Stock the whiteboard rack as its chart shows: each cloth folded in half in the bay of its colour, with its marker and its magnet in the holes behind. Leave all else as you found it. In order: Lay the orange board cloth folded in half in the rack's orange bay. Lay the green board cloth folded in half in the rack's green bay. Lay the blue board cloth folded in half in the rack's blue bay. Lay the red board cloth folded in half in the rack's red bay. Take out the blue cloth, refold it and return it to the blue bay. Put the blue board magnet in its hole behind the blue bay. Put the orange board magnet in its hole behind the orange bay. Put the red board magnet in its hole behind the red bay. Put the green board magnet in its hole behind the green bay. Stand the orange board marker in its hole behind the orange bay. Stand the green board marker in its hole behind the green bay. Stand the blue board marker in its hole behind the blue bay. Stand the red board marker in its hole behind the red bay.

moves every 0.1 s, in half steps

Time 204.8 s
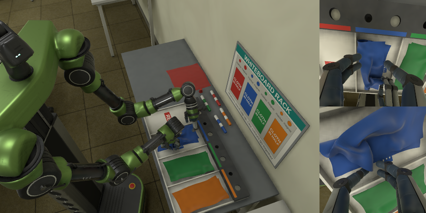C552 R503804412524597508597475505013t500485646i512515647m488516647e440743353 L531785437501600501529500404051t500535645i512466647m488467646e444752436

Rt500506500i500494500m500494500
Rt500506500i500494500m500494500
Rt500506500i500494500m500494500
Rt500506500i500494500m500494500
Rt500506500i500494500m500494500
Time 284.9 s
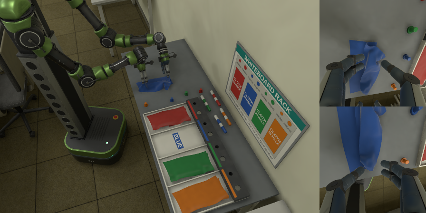C552 R458789534506598481530480407037t500472645i512526647m488527647e381740495 L498789548507598481529480406038t500528645i512473646m488473646e402740584

R495480504522500506500 L500478503522500506500
R495484504525500507500 L498484501523500508500
R497488502525500507500 L497488502526500508500
R497494500522500506500 L497490502522500506500
R497496500516500505500 L498494501518500504500
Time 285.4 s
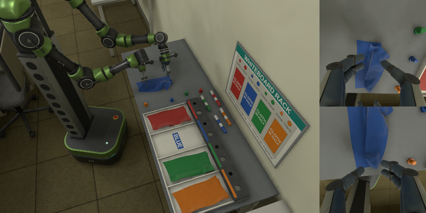C552 R458787535501600497530497405037t500472645i512526647m488527647e381740492 L498786548502600497529497404038t500528645i512473646m488473646e406738581

hold
hold
hold
hold
R505502496504502502500t500508500i500494500m500492500 L491500501497500500500t500492500i500508500m500508500
R512504493510502503500t500510500m500490500 L482502503493500498500t500497500i500502500m500502500
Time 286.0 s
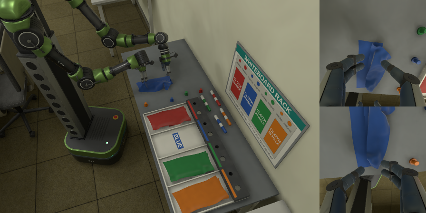C552 R457786535500600500530500405037t500472645i512526647m488527647e381740491 L498786549501600501529500404037t500528645i512473646m488474646e407737580

R526510488515500504500t500505500i500494500m500495500 L466508508488500497500t500488497i500509498m500509498
R537514486519500506500t500504500i500494500m500495500 L455514510482500496500t500496500i500504500m500505500
R544518483522500506500t500506498i500494498m500495499 L449520512478500494500t500497501
R544524483522500506500t500502500i500497500m500497500 L448524513478500494500t500499502i500502501m500503501
R541528485519500506500t500507497i500494498m500495498 L452530513478500494500t500495499i500503499m500504499
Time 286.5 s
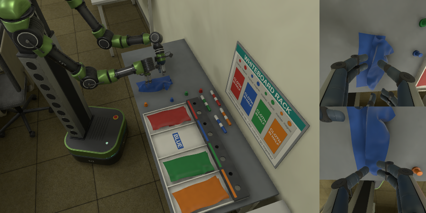C552 R464789533496599512530513405016t500483645i512517646m488516646e389737489 L490789550504599490529489405021t500519645i512481646m488482646e396742584

R534532485518500504500t500498500i500501500m500501500 L459532512481500494500t500484493i500512496m500512496
R526534488515502504500t500498501i500501500 L468536511485500496500t500497499i500502500m500502500
R519536491511502502500t500497502i500502501m500502501 L476538508490500497500t500504502i500499502m500497502
R509538496507500502500 L484540505m500494502
R505538496503500500500 L491540501t500505502
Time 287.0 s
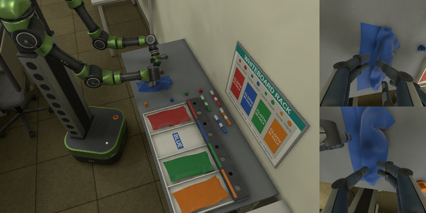C552 R470797531493597523529524407017t500482645i512517646m488516646e396733488 L484797552508597479529477407012t500514644i512485646m488486646e388745586

R500538497 L494540502i500499500
R499536498 L497536500
R497532500 L497534500
R497528500 L497528500
R497522500 L497522500
